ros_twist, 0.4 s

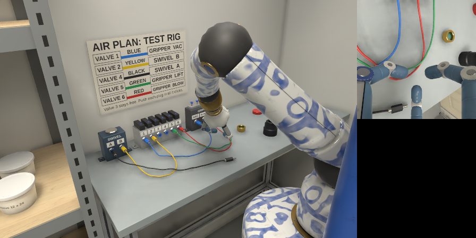R 532 6 78, 37 -44 -82, -50 -84 22, 31, tips 0 -23 133, 20 11 132, -20 12 133. Base. Camera -224 462 532, 85 -32 -41, -37 -93 -5

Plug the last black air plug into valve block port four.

twist: {linear: {x: -0.131, y: 0.093, z: -0.008}, angular: {x: -0.06, y: 0.12, z: -0.99}}
gripper: {position: 0.031}
thumb: {thumb_x: 0.000, thumb_y: 0.000, thumb_z: 0.000}
index: {index_x: 0.000, index_y: 0.000, index_z: 0.000}
middle: {middle_x: 0.000, middle_y: 0.000, middle_z: 0.000}
cmd_vel: {linear: {x: 0.000, y: 0.000}, angular: {z: 0.000}}
